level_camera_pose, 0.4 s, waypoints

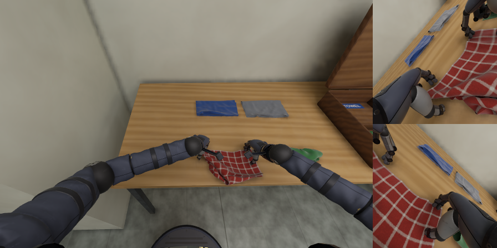R 308 666 359, 0 100 -1, -4 1 100, 57, tips 15 11 125, 24 83 125, 6 82 125, -10 40 66, -22 39 59. L 79 667 382, 1 100 1, -42 1 -91, 59, tips 15 -10 124, 24 -84 126, 6 -84 125, -10 -40 66, -22 -39 59. Base. Head 0 50. Camera 681, 0 77 64, 100 0 0
R577667340500600499496501600057t500500500i500500500m500500500r500500500l500500500 L520667346501600501458501409059t500500500i500500500m500500500r500500500l500500500 B500500500 E500500

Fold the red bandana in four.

R577667339500600498496502600046t500506499i500495500m500495500 L520668346500600500458500409048t500494500i500505500m500504500l501500499 E500501
